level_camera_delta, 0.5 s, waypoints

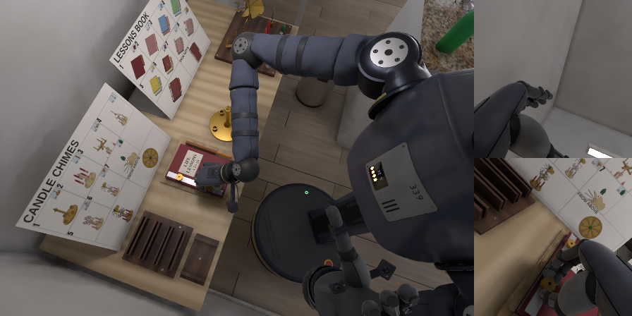R -45 846 228, 0 100 0, -99 0 16, 13, tips 16 32 124, 24 61 125, 6 60 125, -10 40 62, -21 39 56. L 143 278 11, -30 -70 65, -11 70 70, 96, tips 15 12 123, 21 -106 124, 4 -106 125, -13 -107 122, -28 -104 102. Camera 898, 5 93 37, 100 -6 0

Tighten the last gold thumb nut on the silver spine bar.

R498500499500531500487t502520493i498491497m500490496r500501495l500501497 L500500500
